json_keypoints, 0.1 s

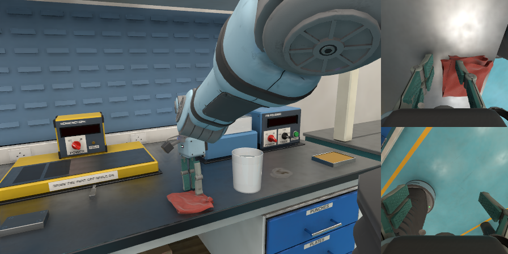R 521 -387 161, 0 0 -100, 0 -100 0, 120. L 439 479 23, -7 -8 -99, -67 -74 11, 42. Camera -171 233 339, 90 37 -21, 37 -93 -4
{"right": {"points": [521.5, -387.3, 280.5, 521.5, -317.4, 160.5, 521.5, -457.4, 160.6]}, "left": {"points": [448.0, 488.5, 142.3, 418.5, 455.9, 26.4, 459.9, 501.6, 19.6]}}

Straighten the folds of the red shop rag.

{"right": {"points": [521.1, -387.6, 280.6, 521.1, -317.6, 160.6, 521.1, -457.6, 160.6]}, "left": {"points": [448.2, 487.9, 140.0, 423.9, 461.7, 23.1, 454.7, 495.8, 18.2]}}
